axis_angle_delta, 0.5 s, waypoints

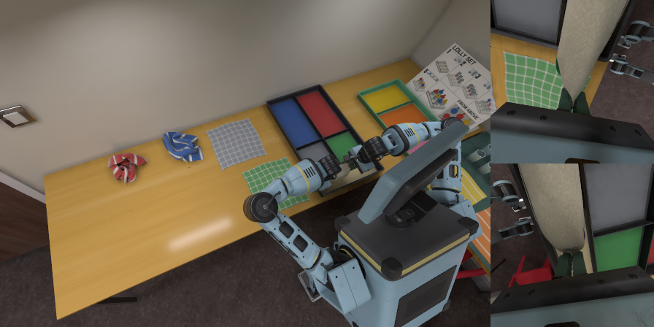R 422 -119 914, 10 0 -99, 99 0 10, 5. L 422 99 917, 10 0 -99, -99 0 -10, 5. Base. Camera 156 583 1943, 41 -22 -89, -41 -91 4

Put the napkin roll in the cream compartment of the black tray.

right position: -0.1 0.0 0.1; rotation: 0.76 -0.61 -0.24 0.1
left position: -0.1 0.0 0.1; rotation: -0.53 -0.84 0.11 0.1; gripper: 0.5
base: -0.1 -3.6 0.0
